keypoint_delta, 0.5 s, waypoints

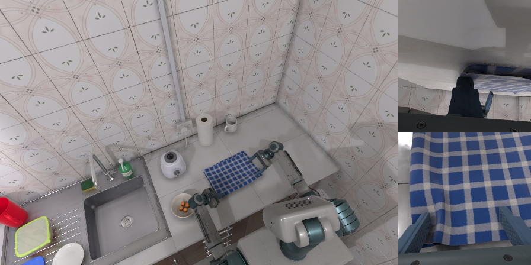R 253 1352 776, -63 74 -24, -41 -6 91, 90. L 37 1349 591, 73 56 40, -49 1 87, 0. Camera 2236, -6 77 63, 100 8 0

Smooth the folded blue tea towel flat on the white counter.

R499503501499499502502502494 L500500500497500505502500497
